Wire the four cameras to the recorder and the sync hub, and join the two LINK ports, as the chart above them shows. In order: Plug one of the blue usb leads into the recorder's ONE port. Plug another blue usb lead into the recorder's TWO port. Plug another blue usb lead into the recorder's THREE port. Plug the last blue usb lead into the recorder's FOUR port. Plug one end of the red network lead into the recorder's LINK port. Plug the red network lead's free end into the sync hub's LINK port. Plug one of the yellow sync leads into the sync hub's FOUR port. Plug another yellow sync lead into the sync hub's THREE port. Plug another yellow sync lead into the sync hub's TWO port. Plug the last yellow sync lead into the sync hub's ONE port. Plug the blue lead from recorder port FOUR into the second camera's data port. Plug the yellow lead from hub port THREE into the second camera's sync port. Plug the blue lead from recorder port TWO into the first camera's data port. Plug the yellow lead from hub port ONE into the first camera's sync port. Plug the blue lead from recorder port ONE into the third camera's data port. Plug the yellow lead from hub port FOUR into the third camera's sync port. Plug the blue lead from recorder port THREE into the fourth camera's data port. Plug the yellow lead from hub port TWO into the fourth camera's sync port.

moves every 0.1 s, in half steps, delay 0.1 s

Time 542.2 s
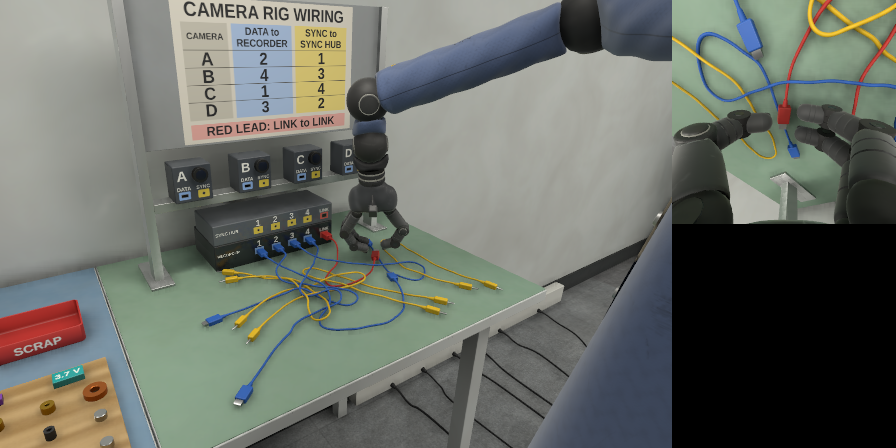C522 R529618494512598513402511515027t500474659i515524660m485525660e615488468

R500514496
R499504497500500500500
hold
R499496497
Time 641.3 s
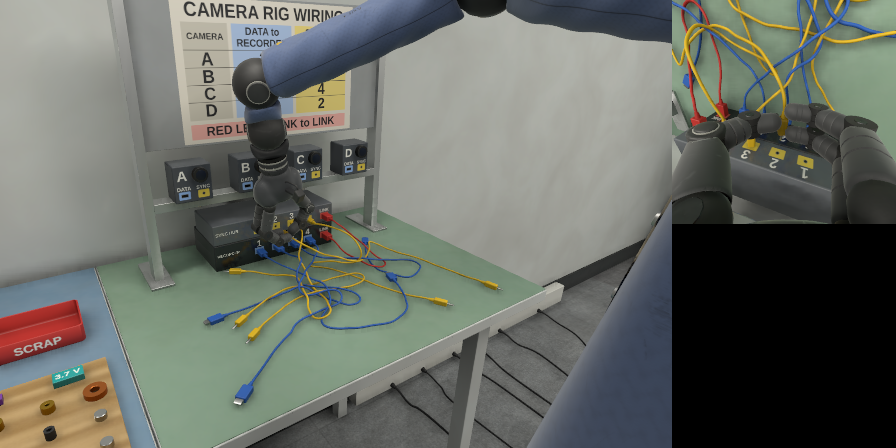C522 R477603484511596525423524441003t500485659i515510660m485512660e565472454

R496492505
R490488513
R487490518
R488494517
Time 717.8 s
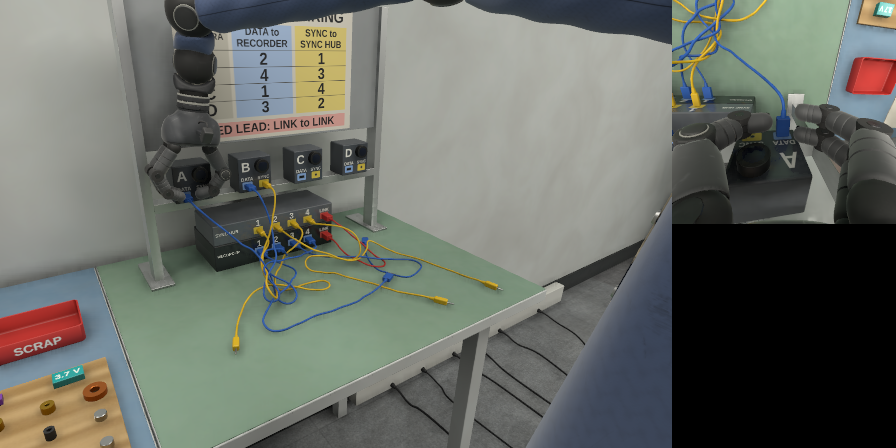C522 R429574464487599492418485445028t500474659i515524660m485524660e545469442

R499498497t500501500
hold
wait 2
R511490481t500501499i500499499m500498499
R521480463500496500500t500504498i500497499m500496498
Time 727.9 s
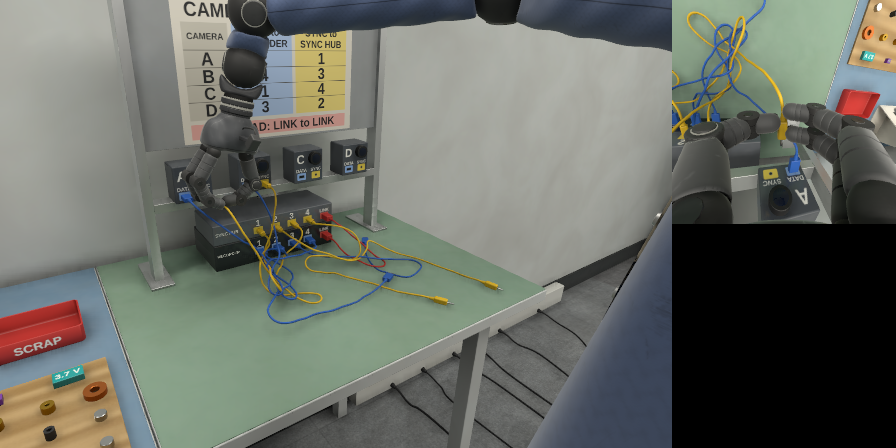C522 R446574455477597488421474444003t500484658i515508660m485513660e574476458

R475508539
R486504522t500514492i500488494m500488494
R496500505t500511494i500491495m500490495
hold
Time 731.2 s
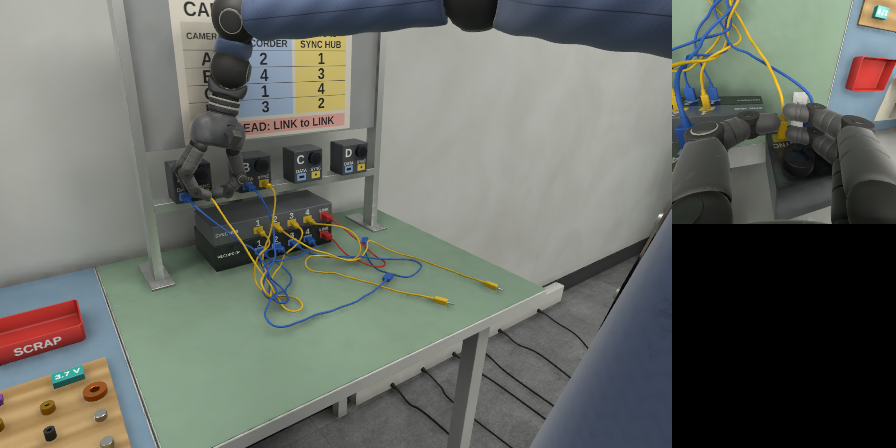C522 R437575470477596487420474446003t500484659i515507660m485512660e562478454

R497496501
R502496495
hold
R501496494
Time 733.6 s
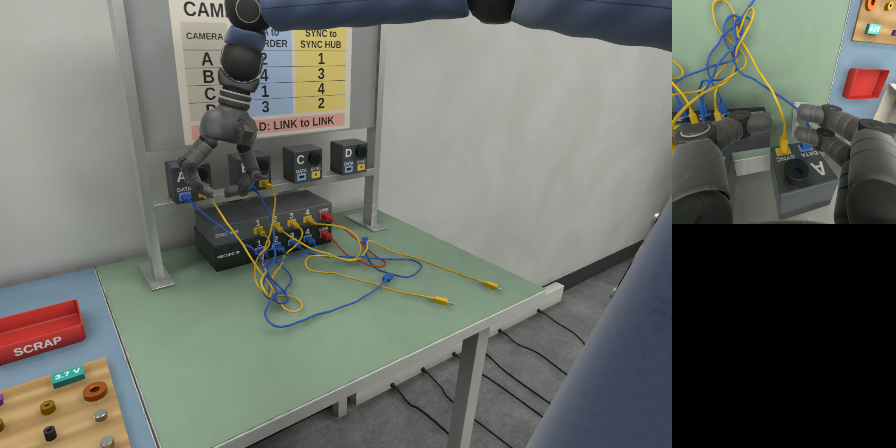C522 R449571460477597490417475450027t500475658i515524660m485524660e579475460

R613490470503530493500e595460519
R618496482502534492500e590464515
R620502493502536490500e589474512
R620510507503538488500e579466505
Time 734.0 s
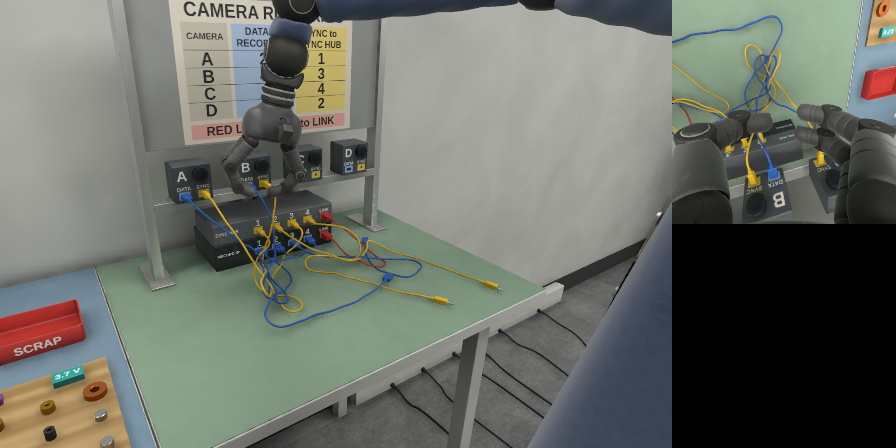C522 R474569455480598498407480469027t500475658i515524660m485524660e600467464

R620516516501540487500e577476505
R615522522501542487500e567480502
R615530528501542487500e560478499
R609536530500540487500e559490501
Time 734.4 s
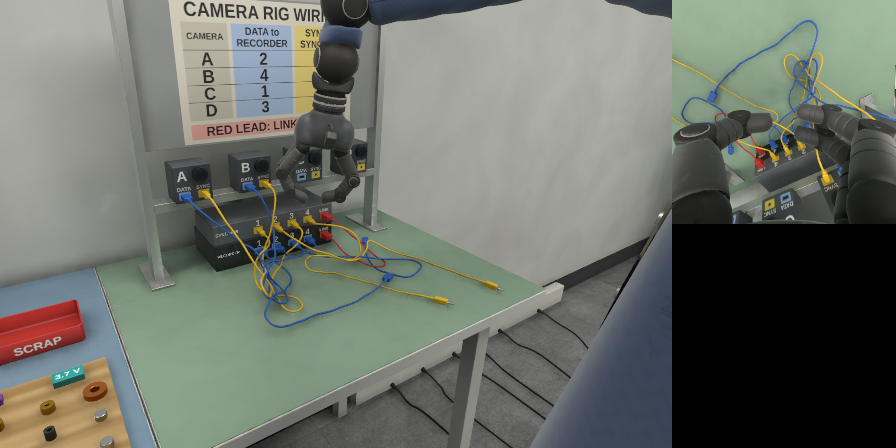C522 R500574459487599505401487498027t500475658i515524660m485524660e616461464

R606546533500540487500e557518506
R598556536501538489500e551534508
R589568536501534489500e544544509
R578576531500530491500e532546508
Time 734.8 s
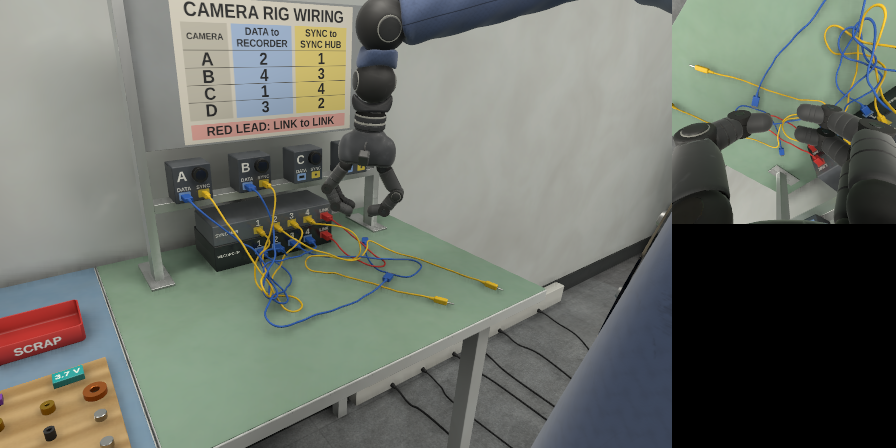C522 R522585467497600507404495527027t500475658i515524660m485524660e628467465

R559582525499524493500e523548508
R540580518501518494500e509550509
R522572510500510496500e497544507
R510558502
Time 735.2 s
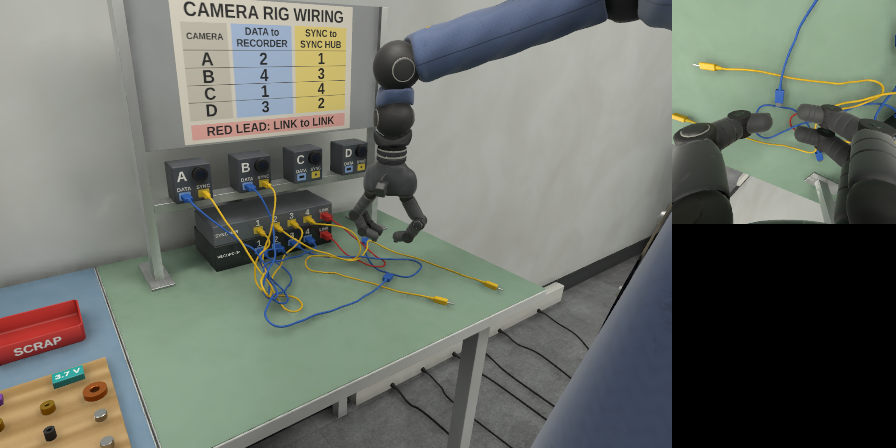C522 R534603473503600506410500543027t500475658i515524660m485524660e630476467

R504530500
R501506498502500501500
R500496496
hold
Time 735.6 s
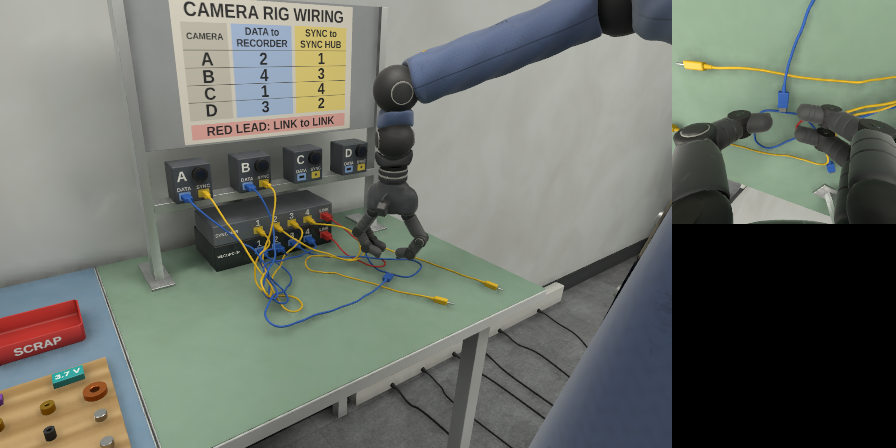C522 R535609473503600506410500543027t500475658i515524660m485524660e630478467

hold
hold
hold
R495518487
R490538478
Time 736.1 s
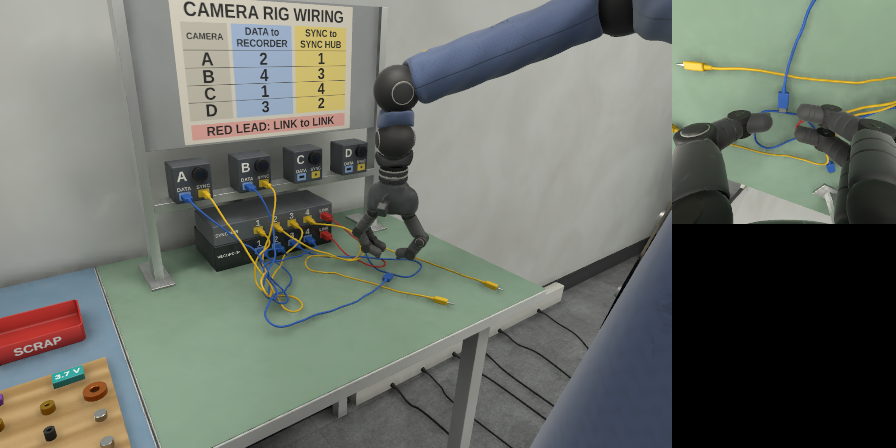C522 R535610472503600506410500543027t500475658i515524660m485524660e630480467

R492550479
R493548486
R497540492e492526503
R498526495e493516501
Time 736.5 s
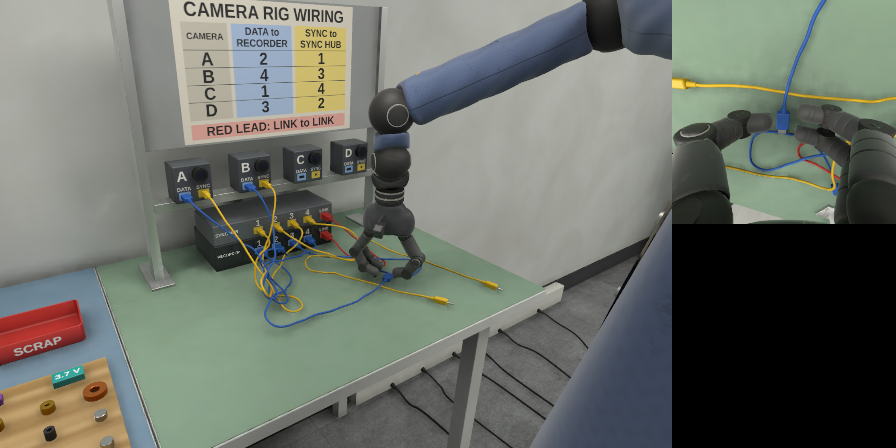C522 R533621469503600506410500543027t500475658i515524660m485524660e626486468

R500512496
hold
R501498498
hold
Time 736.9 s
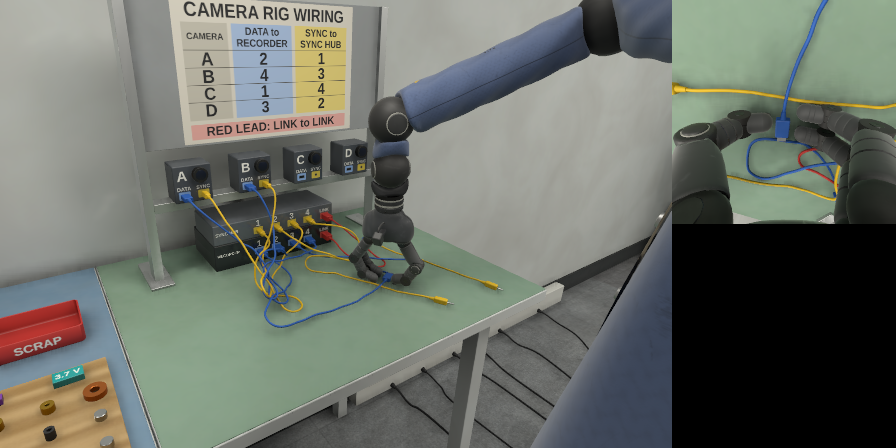C522 R533623469503600506410500543027t500475658i515524660m485524660e626487468

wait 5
Rt500506500i500496500m500495500
hold
Ri500496500m500495500
Rt500503500i500496501m500495500
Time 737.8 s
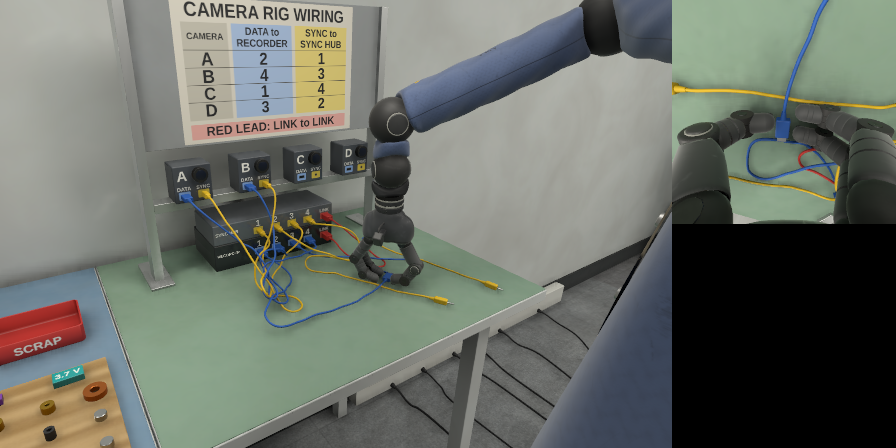C522 R533623469503600506410500543018t500480658i515521659m485520660e626487468

Ri500496501m500495500
Rt500502500i500496501m500495500
Rt500498500i500495500m500500499
Ri500495500m500501499
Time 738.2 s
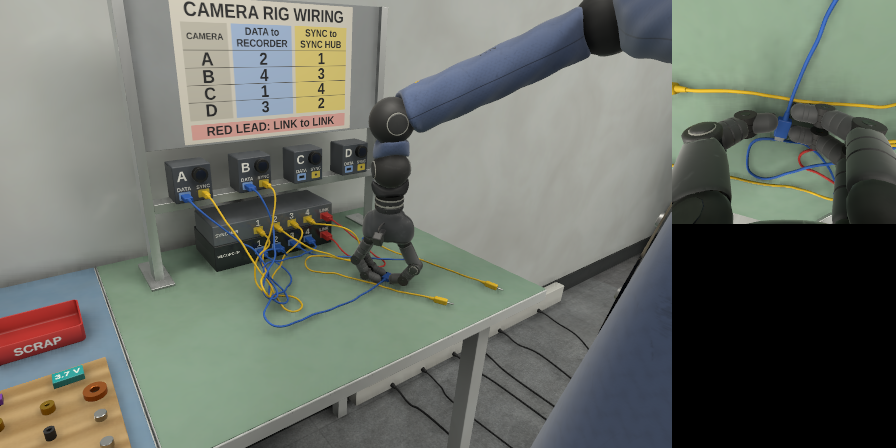C522 R533623469503600506410500543012t500481659i515516660m485516661e626487468

Ri500495500
Ri500495500
Ri500495500
Ri500495500
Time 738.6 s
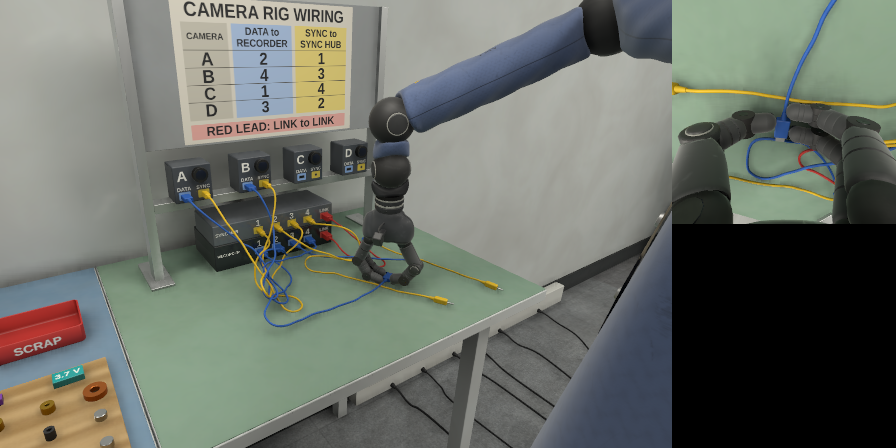C522 R533623469503600506410500543013t500479659i515511660m485517660e626487468

Ri500495500
Rt500507497i500496498m500496498
Rt500514494i500492495m500491496
Rt500518490i500489492m500487493
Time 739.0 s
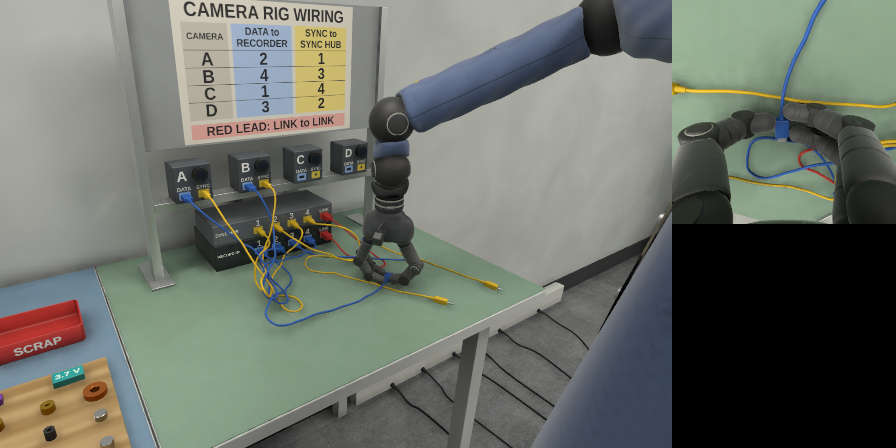C522 R533623469503600506410500543009t500480658i515508660m485517659e626487468

Rt500516492m500487494
Rt500515492i500488493
Rt500513493i500489493m500488495
Rt500514493i500488493
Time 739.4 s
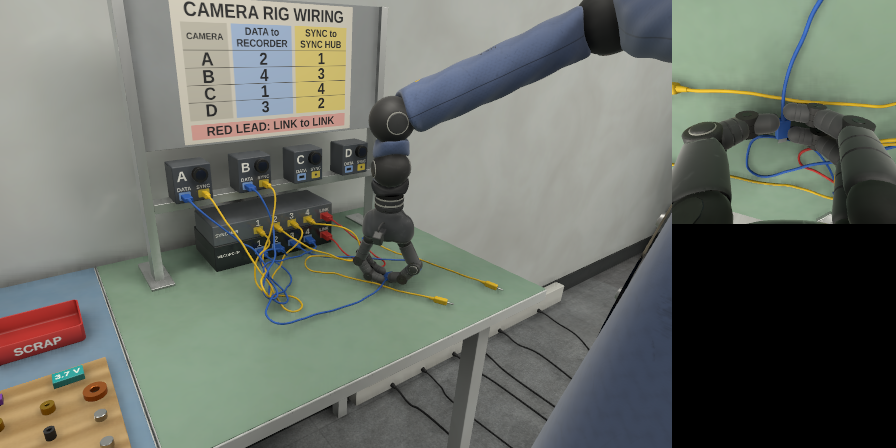C522 R533623469503600506410500543006t500483657i515508660m485516659e626487468

R501500498m500488495
R501496498
R500488500
R500480500
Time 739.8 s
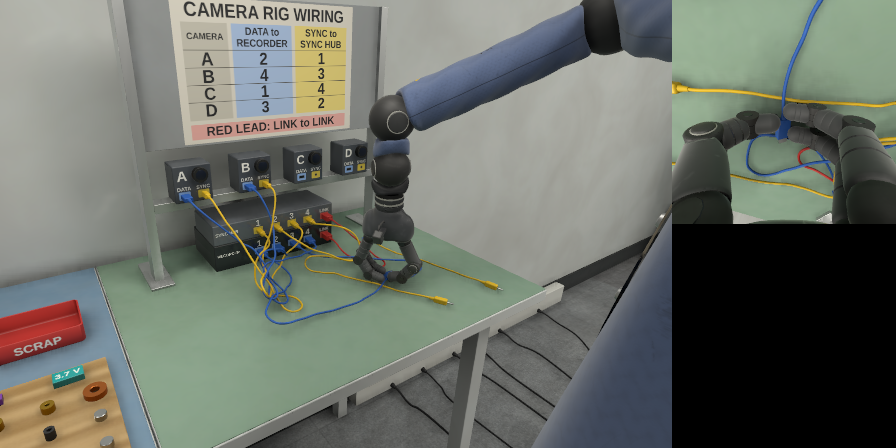C522 R533622469503600506410500543005t500484657i515508660m485516660e626486468

R498468499t500514492i500487492m500487493
R496462500
R496468500
R496482500t500515492i500486492m500486493
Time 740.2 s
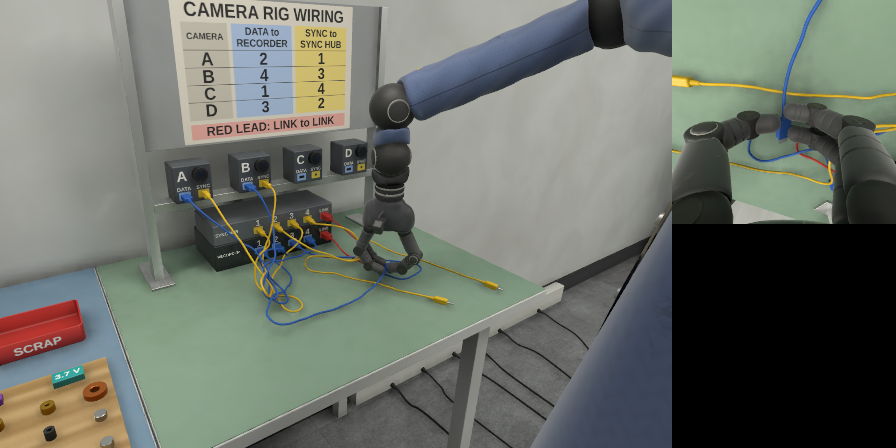C522 R533615470503600506410500543005t500485657i515509660m485516660e627483468

hold
hold
Rt500515491i500485491m500485492
hold
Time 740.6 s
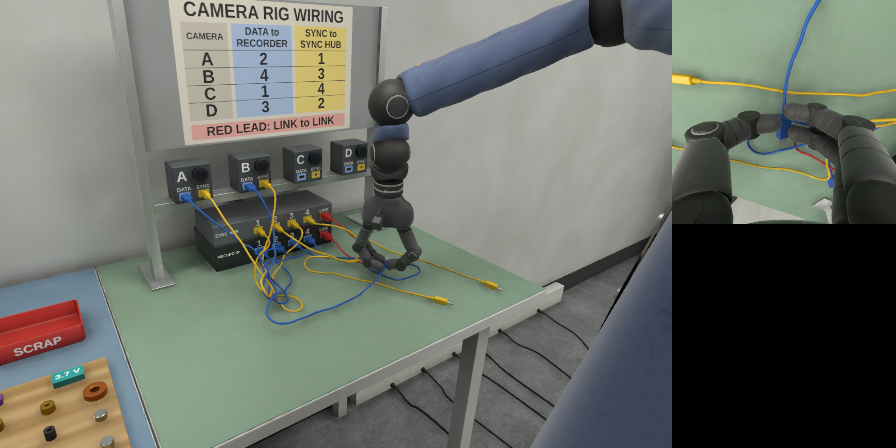C522 R533615470503600506410500543005t500485658i515509661m485516661e627483468

hold
hold
hold
hold
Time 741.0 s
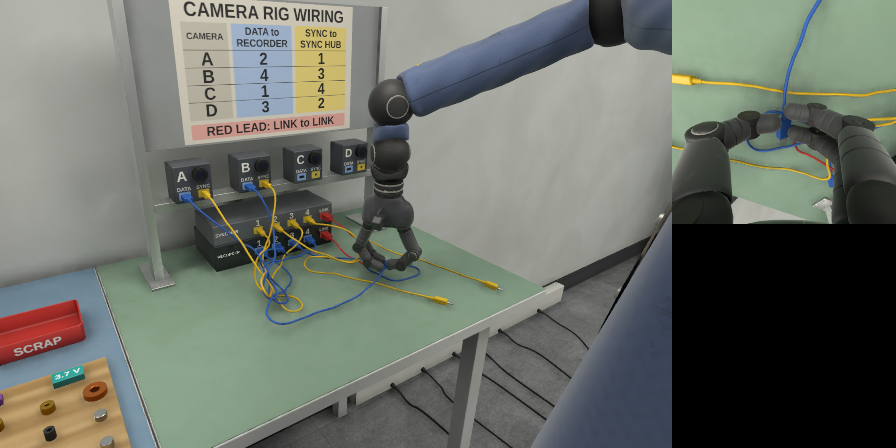C522 R533615470503600506410500543005t500485658i515509661m485516661e627483468

hold
hold
R501498478500506500500
R504498458500512500500e496502500
R505498445500526500500
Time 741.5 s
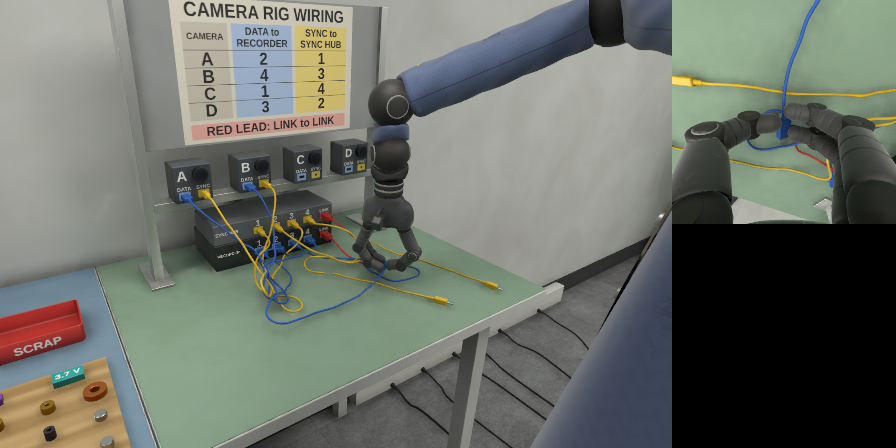C522 R533615467503600506411500546005t500485658i515509661m485516661e627483468

R502500442500538500500
R503508440500546500500
R502512442500548500500e490520502
R503520444498538499500
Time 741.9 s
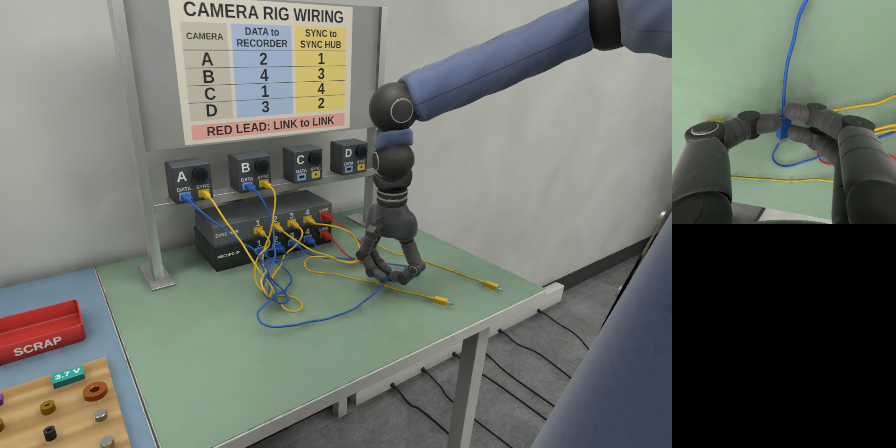C522 R534617455504600505428499570004t500485658i515509661m485516661e625486468

R504524453498524499500
R502526466500512500500
R500522480
R500512491
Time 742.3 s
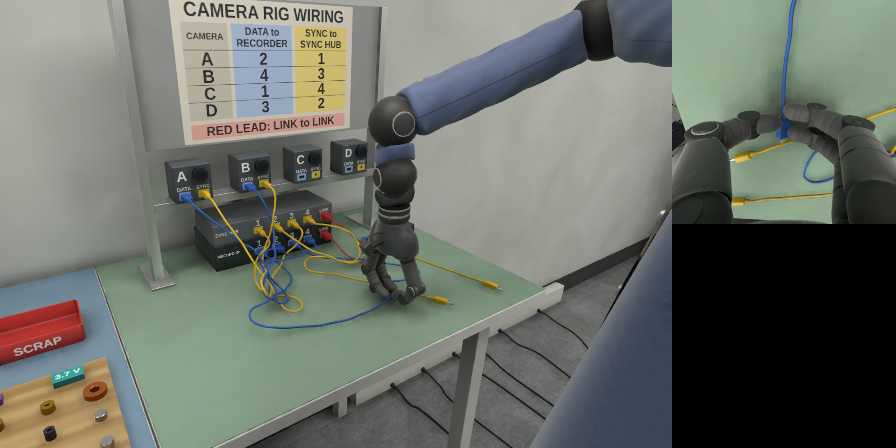C522 R535622447505600505440500580005t500485658i515509661m485516661e623490468

hold
R501510494
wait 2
Rt500509494i500492494m500490494
Rt500498499i500505498m500500498
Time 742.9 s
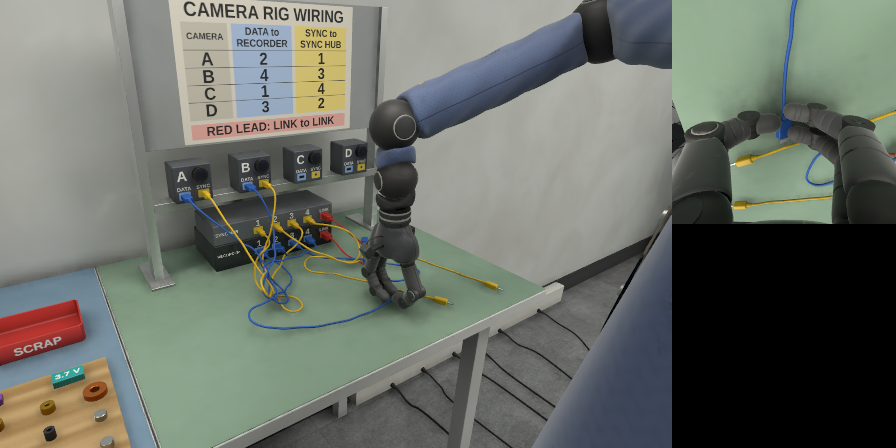C522 R535622447505600505440499580005t500485657i515509660m485516661e623490468

Rt500490501i500514499m500507499
Rt500489502m500509500
Rt500490502i500513501m500509502
Rt500495502i500507502m500504501
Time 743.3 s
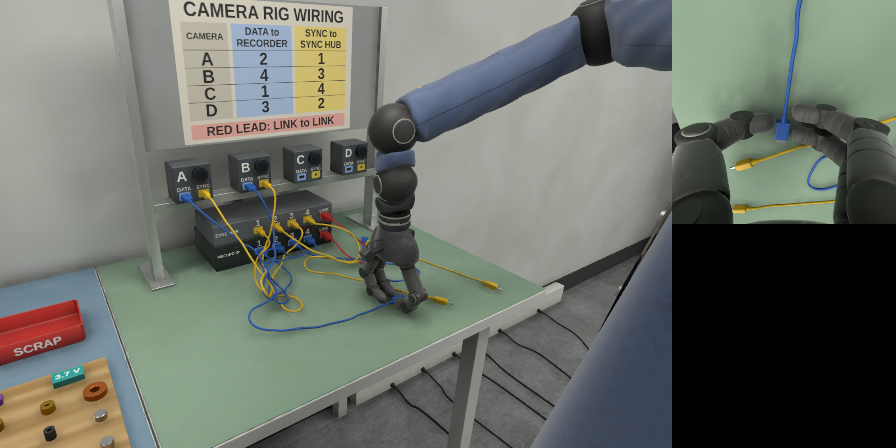C522 R534623446505600504440500580025t500475658i515521659m485524660e623491469

Rt500497502i500505502
Rm500499500
Rt500499501i500503502
hold
hold
Ri500503502
hold
Rt500501500
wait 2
R504498502501504498500t500505500i500496501m500495500
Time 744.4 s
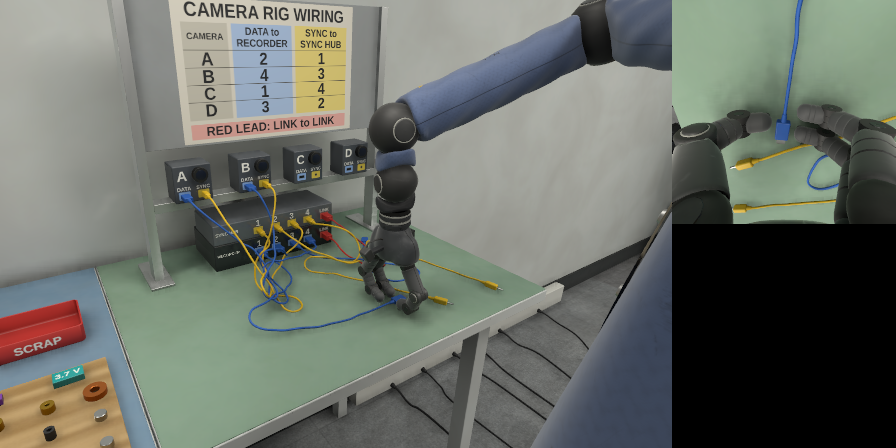C522 R535623446505600504440500580028t500474659i515524660m485524660e623491469

R507496503501508498500
R505496502t500505500i500495501m500495500
Rt500503500i500495500m500495500
Rt500503500i500495500m500495500
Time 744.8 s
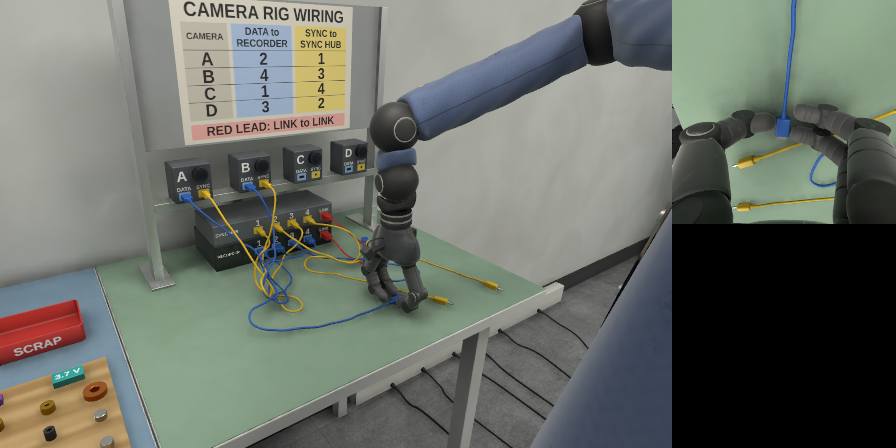C522 R536623447506600504443500582017t500480659i515519660m485518660e624491469

Rt500503500i500495500m500495500
Rt500499500i500495500m500501500
R499498497500502500500i500495500m500501500
Rt500498499i500495500
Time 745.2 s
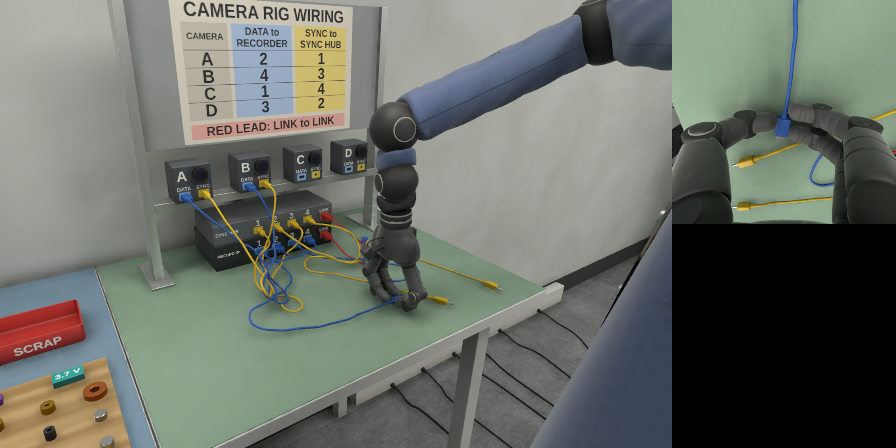C522 R536623447506600504443500583013t500480659i515513660m485517660e624491468

Ri500495500
Ri500495500
Rt500502500i500499500m500499500
Rt500508497i500496497m500494497
